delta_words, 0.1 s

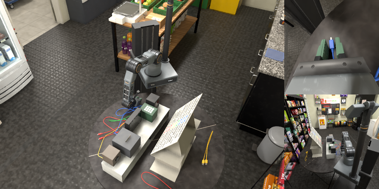R -13 1512 1412, 51 50 70, 81 0 -58, 23. Base. Camera 1535, 1 72 70, 100 -1 0

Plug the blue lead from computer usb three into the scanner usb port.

R right 0 close 23 B500500500
